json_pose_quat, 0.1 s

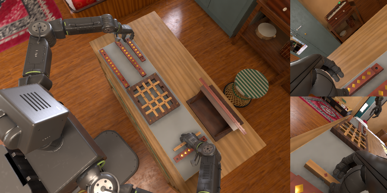R 449 -302 39, -7 2 -100, 17 98 0, 15, tips 13 27 104, 20 54 105, 5 54 105, -8 34 55, -18 33 50. L 614 338 156, 0 0 -100, -99 14 0, 22, tips 12 -22 105, 19 -57 105, 5 -56 105, -8 -34 55, -17 -33 50. Base. Camera 215 -252 1041, 24 27 -93, 74 -68 -1
{"right": {"position": [0.449, -0.302, 0.039], "rotation": [0.036, -0.087, -0.996, -0.005], "gripper": 0.015, "thumb": [0.013, 0.027, 0.104], "index": [0.020, 0.054, 0.105], "middle": [0.005, 0.054, 0.105], "ring": [-0.008, 0.034, 0.055], "little": [-0.018, 0.033, 0.050]}, "left": {"position": [0.614, 0.338, 0.156], "rotation": [0.001, -0.656, 0.754, 0.001], "gripper": 0.022, "thumb": [0.012, -0.022, 0.105], "index": [0.019, -0.057, 0.105], "middle": [0.005, -0.056, 0.105], "ring": [-0.008, -0.034, 0.055], "little": [-0.017, -0.033, 0.050]}, "base": [0.000, 0.000, 0.000]}

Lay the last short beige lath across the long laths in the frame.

{"right": {"position": [0.450, -0.302, 0.030], "rotation": [0.035, -0.087, -0.996, -0.005], "gripper": 0.008, "thumb": [0.013, 0.029, 0.103], "index": [0.020, 0.052, 0.105], "middle": [0.005, 0.052, 0.104], "ring": [-0.008, 0.034, 0.053], "little": [-0.018, 0.033, 0.048]}, "left": {"thumb": [0.012, -0.021, 0.104], "ring": [-0.009, -0.034, 0.055], "little": [-0.018, -0.033, 0.049]}}
